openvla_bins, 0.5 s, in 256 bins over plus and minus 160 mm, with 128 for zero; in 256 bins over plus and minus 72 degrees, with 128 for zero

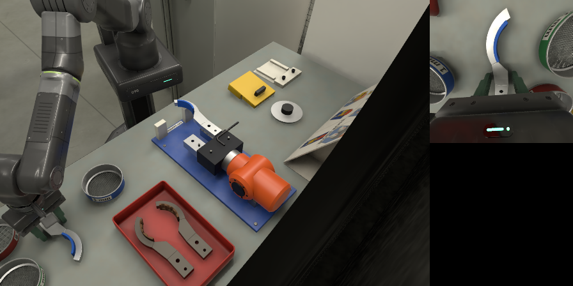R -395 204 749, -2 65 76, -56 63 -55, 46. Base. Camera 723, 2 -65 -76

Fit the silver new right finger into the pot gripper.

129 128 128 128 128 128 88 128 128 128
